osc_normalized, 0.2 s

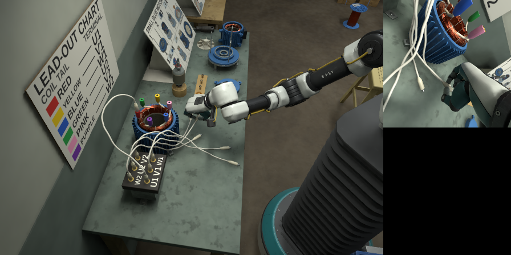R 431 -500 58, -19 -16 -97, 66 -75 -1, 1, tips 17 34 106, 19 56 108, 7 44 64, -10 42 57, -22 41 52. Base. Camera 834 143 911, -33 -55 -77, -86 51 0

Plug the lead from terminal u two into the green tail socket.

[0.008, -0.022, 0.176, 0.042, 0.012, 0.047, 0.99, 0.000, 0.000, 0.000, 0.000, 0.000, 0.000, 0.000, 0.000, 0.000, 0.000, 0.000, 0.000, 0.000, 0.000, 0.000, 0.000, 0.000, 0.000]
